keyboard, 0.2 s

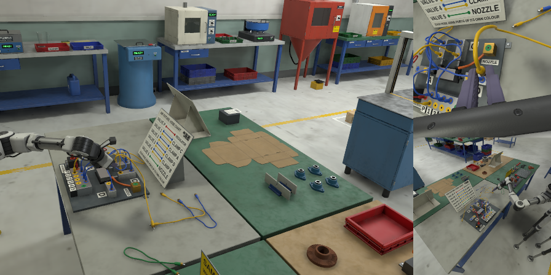R -359 766 1325, 30 68 66, 74 27 -61, 13. Base. Camera 1003, 2 43 90, 100 -5 0

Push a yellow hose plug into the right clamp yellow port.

> a27 f13 w9 k3 q2 l2 x12
